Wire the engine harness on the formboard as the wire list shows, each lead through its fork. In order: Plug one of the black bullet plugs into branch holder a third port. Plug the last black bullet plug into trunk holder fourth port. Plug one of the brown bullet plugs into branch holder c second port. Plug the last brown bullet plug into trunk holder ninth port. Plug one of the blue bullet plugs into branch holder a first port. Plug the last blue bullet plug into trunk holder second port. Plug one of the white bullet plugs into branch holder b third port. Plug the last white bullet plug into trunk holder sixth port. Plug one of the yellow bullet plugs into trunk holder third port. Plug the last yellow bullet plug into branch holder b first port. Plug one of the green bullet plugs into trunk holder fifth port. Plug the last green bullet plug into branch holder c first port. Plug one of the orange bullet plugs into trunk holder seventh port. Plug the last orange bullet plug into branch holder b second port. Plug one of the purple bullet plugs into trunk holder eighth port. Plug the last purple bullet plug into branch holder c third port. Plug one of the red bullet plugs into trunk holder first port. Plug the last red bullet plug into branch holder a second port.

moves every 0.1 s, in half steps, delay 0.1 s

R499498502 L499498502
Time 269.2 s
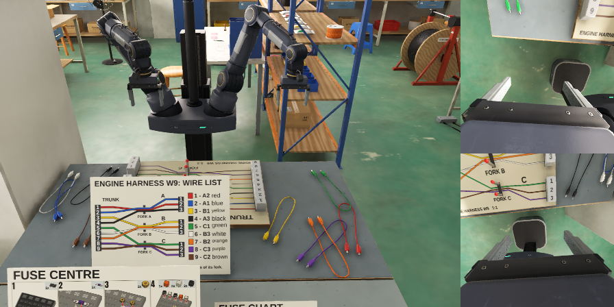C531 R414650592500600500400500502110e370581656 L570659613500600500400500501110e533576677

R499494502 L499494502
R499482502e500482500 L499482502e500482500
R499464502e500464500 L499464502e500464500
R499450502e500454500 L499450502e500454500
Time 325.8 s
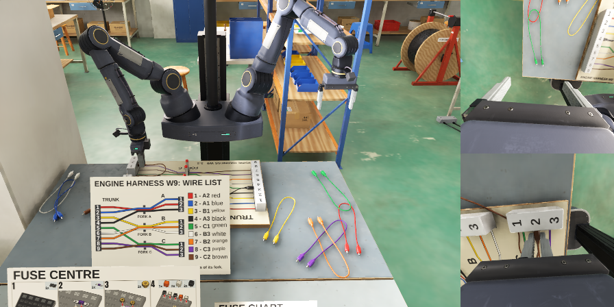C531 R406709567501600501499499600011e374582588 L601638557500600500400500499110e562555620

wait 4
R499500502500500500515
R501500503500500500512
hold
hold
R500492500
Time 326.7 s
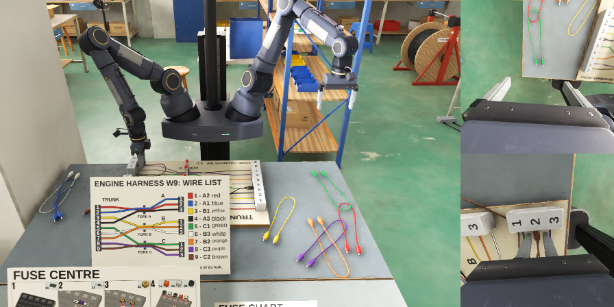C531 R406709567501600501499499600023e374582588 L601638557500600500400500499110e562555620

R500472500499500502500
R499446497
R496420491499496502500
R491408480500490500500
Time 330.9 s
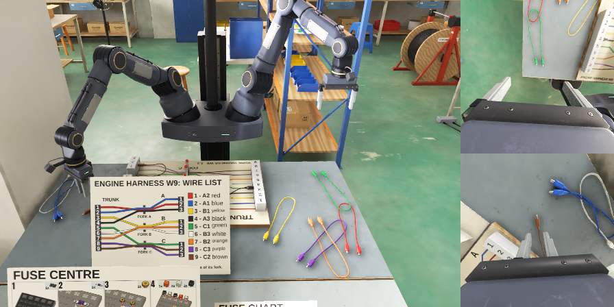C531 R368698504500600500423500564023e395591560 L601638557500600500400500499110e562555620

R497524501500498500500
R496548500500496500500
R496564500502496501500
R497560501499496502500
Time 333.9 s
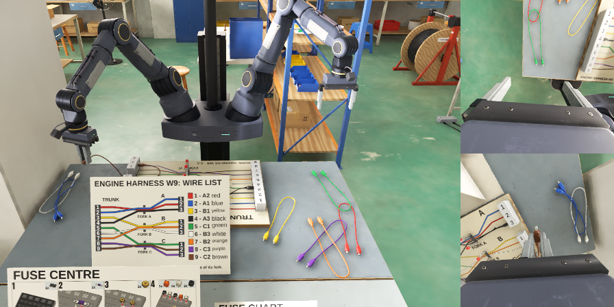C531 R374666513499600500404500528011e398572576 L601638557500600500400500499110e562555620

R536392538503458499500
R547400542503458499500
R564418545502456501500
R584438546500456500500
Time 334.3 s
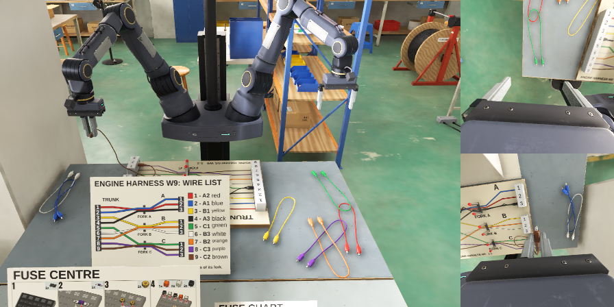C531 R382644521499600500400499498011e400562591 L601638557500600500400500499110e562555620

R600458547501456498500
R611470548501458498500
R614478550501460498500
R614480550500462500500
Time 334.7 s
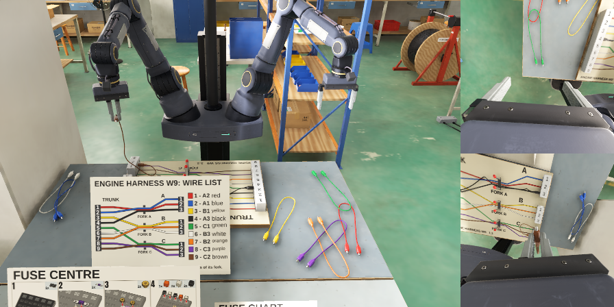C531 R404635531499600500406499467011e403556605 L601638557500600500400500499110e562555620

R613480549500462500500
R614480548501460498500
R612482547503460499500
R611482548503460499500
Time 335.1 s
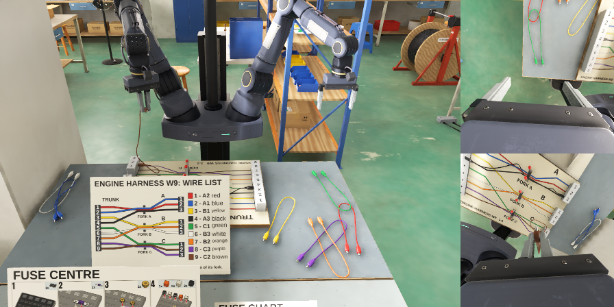C531 R431631542499600500421499439011e404554613 L601638557500600500400500499110e562555620

R610484550501460498500
R610488550501460498500
R610492543501462498500
R615496534501462498500
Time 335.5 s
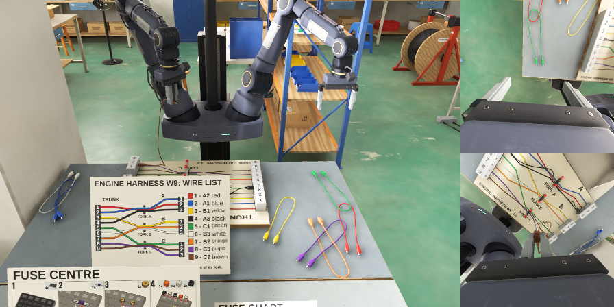C531 R454629552499600500442499419011e406554611 L601638557500600500400500499110e562555620

R616506521501464498500
R617520508500464500500
R615532492498468499500
R617540484499468497500
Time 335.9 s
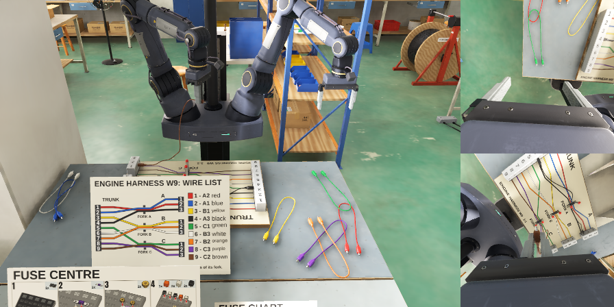C531 R476631554498600500463499407011e414554602 L601638557500600500400500499110e562555620

R610548480499474497500
R604560479499482497500
R597572479498490499500
R588582478
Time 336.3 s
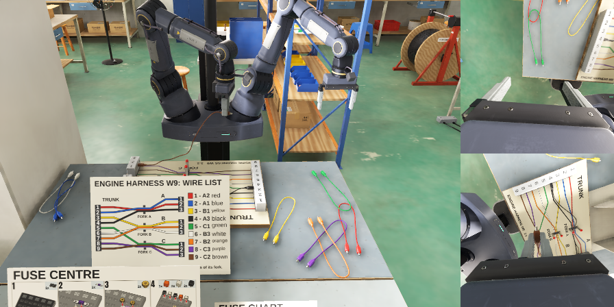C531 R502645549499600500479500402011e436560582 L601638557500600500400500499110e562555620

R578590479498498499500
R567590482
R558588486
R551590489
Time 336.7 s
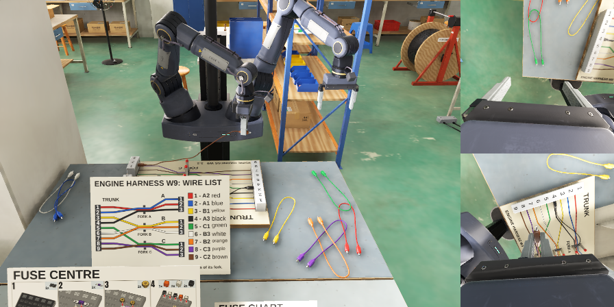C531 R517664546499600500480500402011e453570572 L601638557500600500400500499110e562555620

R543590491
R536588494
R526580495
R519576495
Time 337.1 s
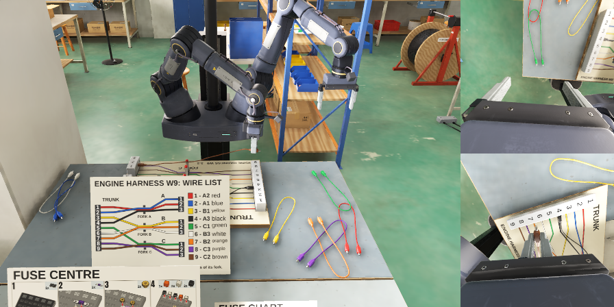C531 R526683544499600500480500402011e464581567 L601638557500600500400500499110e562555620

R513570498
R507564500
R503562502
R502558504
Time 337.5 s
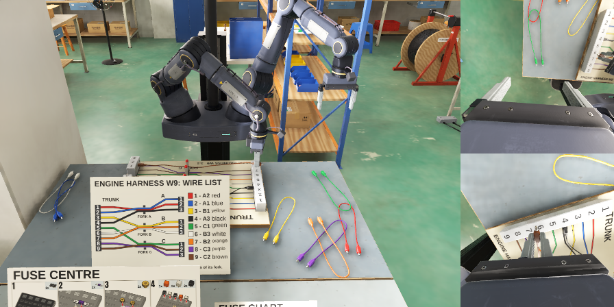C531 R528697543499600500480500402011e471589564 L601638557500600500400500499110e562555620

R491542518500496500500
R476520539500490500500
R464504555501486498500
R457500560501484498500
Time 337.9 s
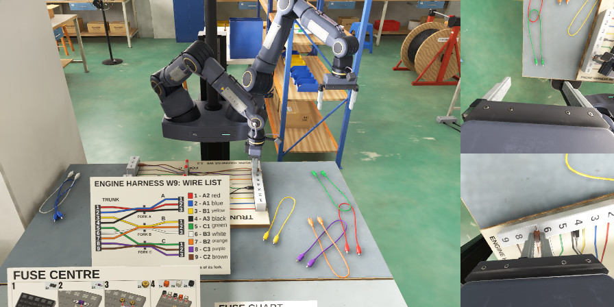C531 R526703549499600500484500401011e472590563 L601638557500600500400500499110e562555620

R457500560500484500500
R460498562500484500500
R467504555500486500500
R474516543500488500500
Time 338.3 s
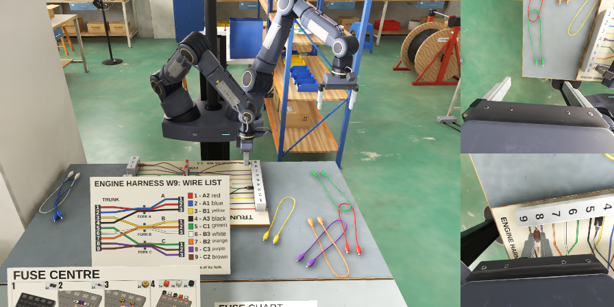C531 R517703562500600500497500400011e469582568 L601638557500600500400500499110e562555620

R483528527
R494536510
R499530502500498500500
R500514500500498500500
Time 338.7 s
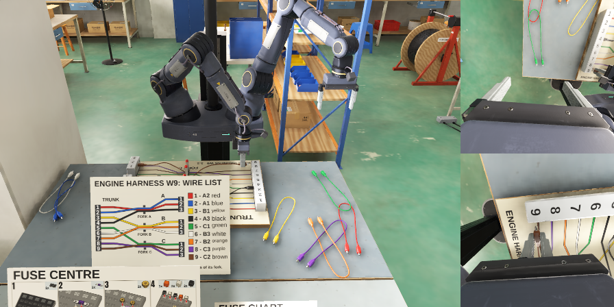C531 R515710565499600500500500400011e472584568 L601638557500600500400500499110e562555620

hold
hold
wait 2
L518504509500496500460
L541512518500494500460
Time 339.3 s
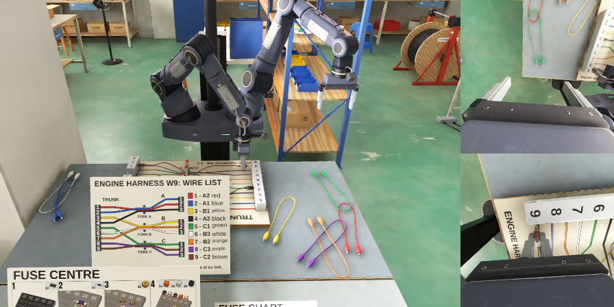C531 R515710565499600500501500400011e473586568 L601638557500600500400500499110e562555620

L564520525500490500460
L580526530498486499500
L590532536498486499460
L597536540500484500460
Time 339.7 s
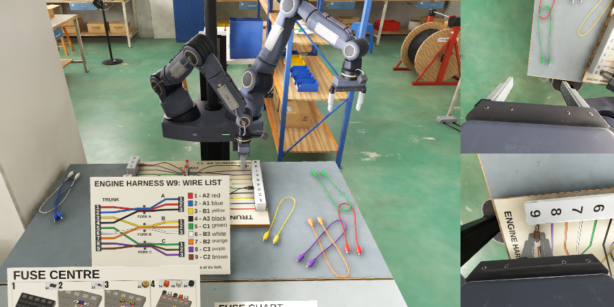C531 R515710565500600500501500400011e473586568 L613643561500600500400500492094e565557616

L599536541501484498460
L600536539499484497460
L598536538498484499473
L600538539500484500500
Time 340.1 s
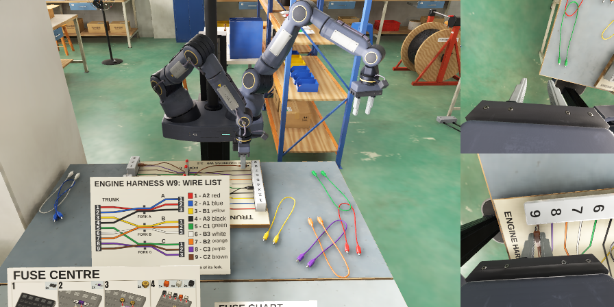C531 R515710565500600500501500400011e473586568 L637652570500600500402500479029e576565606

L600538539501484498500
L597536537499484497500
L591532534499484497500
L580526530498486499500
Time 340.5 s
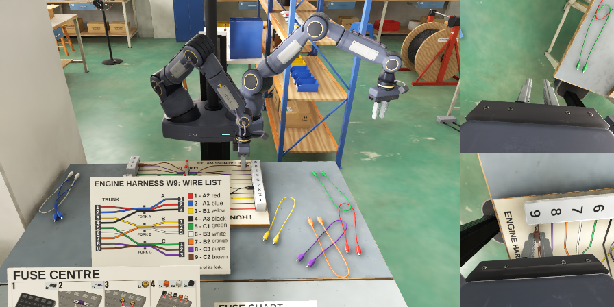C531 R515710565500600500501500400011e473585568 L659660578499600500405500468023e590577601

L559518522498492499500
L544512517501494498500
L521504508
hold
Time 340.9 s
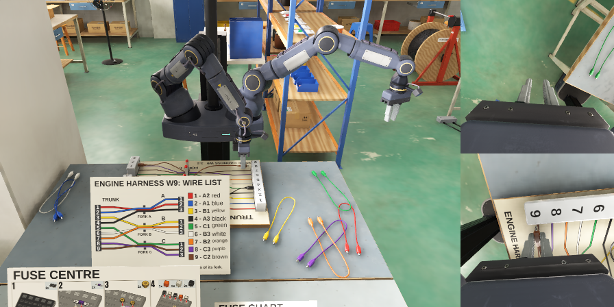C531 R515710565500600500501500400011e473585568 L670664581500600500407500463023e596585600

L497498501498500499500
hold
hold
R504496500
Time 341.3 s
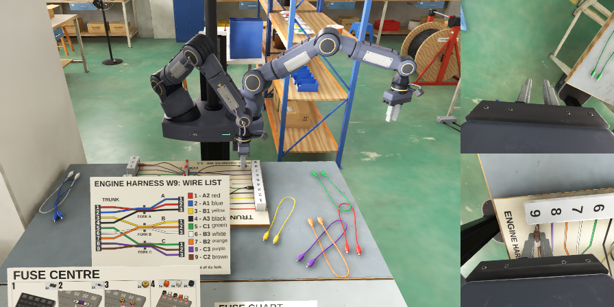C531 R515710565500600500501500400011e473585568 L671664582500600500408500462023e597586600

R510494499500502500500
R514496499
R515498502
R515498502
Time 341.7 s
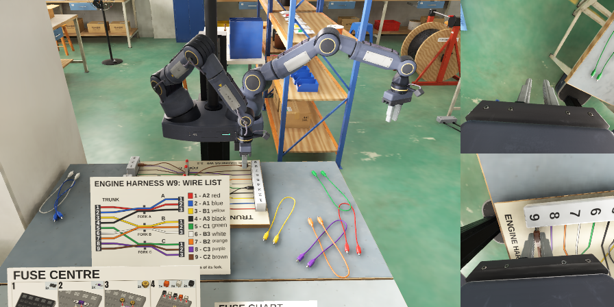C531 R517710565499600500500500400011e473586568 L671664582500600500408500462023e597586600

R518500501
R522500499
R523500500
R519500500
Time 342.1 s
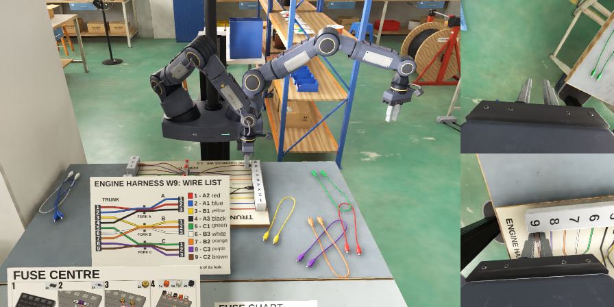C531 R519710565498600500500500400011e475587568 L671664581500600500407500462023e597586600

R516502500
R510500499
R504500500
R501500498
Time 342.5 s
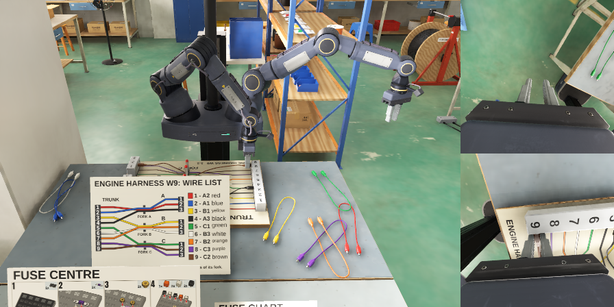C531 R519710565497600500500500400011e475587568 L671664581500600500407500462023e597586600

R500500500
hold
R500500500
hold
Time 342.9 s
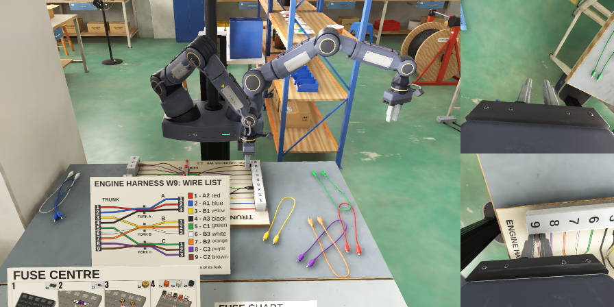C531 R519710565499600500500500400011e474587568 L671664582500600500408500462023e597586600

hold
R499498502500500500500
hold
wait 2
R499498502498500499514
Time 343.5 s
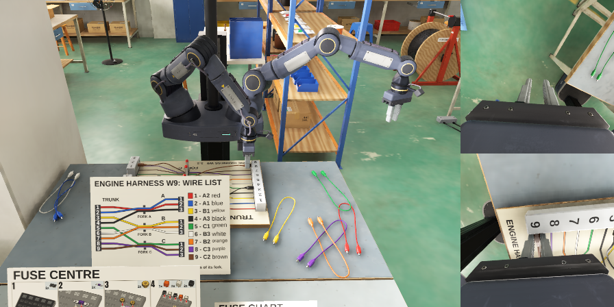C531 R519710565498600500500500400011e474587568 L671664582500600500408500462023e597586600

R499498502500500500512
hold
hold
hold
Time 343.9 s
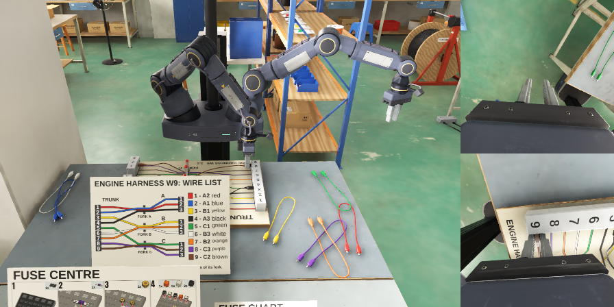C531 R520710565498600500500501400024e474587568 L671664582500600500408500462023e597586600

hold
R496492502499500497500
R495470501
R488442497498502499500
